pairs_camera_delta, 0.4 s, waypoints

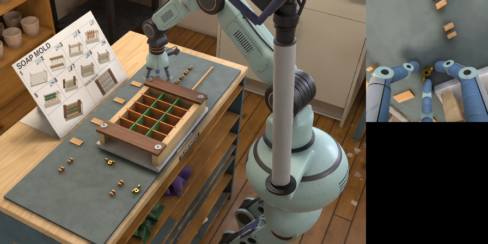R -98 -155 1901, 0 75 66, 7 66 -75, 32, tips 0 -24 146, 21 12 146, -21 12 146. Base. Camera 1168, 1 -75 -66

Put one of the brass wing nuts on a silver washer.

position x=+0 y=+1 z=+1 rotation rx=-0.1 ry=+0.1 rz=+0.0 grip=-11 thumb thumb_x=+0 thumb_y=+7 thumb_z=+0 index index_x=-5 index_y=-3 index_z=+0 middle middle_x=+5 middle_y=-3 middle_z=+0 | base forward=+0 left=+0 turn_left=+0.0
